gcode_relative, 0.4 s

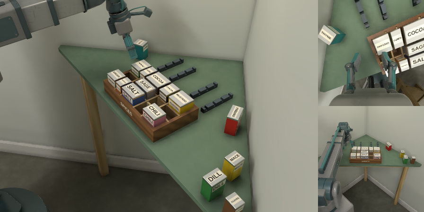R 548 397 119, 21 5 -98, 40 -92 4, 57. Camera 782 -543 711, -11 74 -66, 99 14 0

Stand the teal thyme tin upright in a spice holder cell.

G91 G1 X0.2 Y28.2 Z-0.6 A-0.2 B1.2 C15.9 S57.0
